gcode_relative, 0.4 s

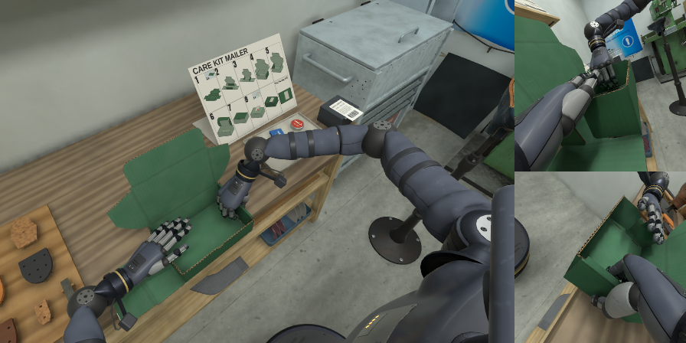R 538 -98 842, 0 -7 -100, -4 100 -7, 3, tips 15 38 124, 19 56 124, 4 56 123, -12 54 121, -27 61 109. L 540 114 845, -8 -61 -79, -26 78 -57, 30, tips 56 -103 74, 27 -143 97, 4 -153 102, -17 -145 98, -40 -123 85. Base. Camera 205 178 1578, 44 -46 -78, -69 -72 4

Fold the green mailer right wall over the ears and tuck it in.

T1 G91 G1 X0.0 Y0.0 Z0.0 A0.0 B0.0 C0.0 S0.0
T2 G91 G1 X-3.3 Y-1.7 Z-4.3 A0.0 B0.0 C-1.2 S29.5
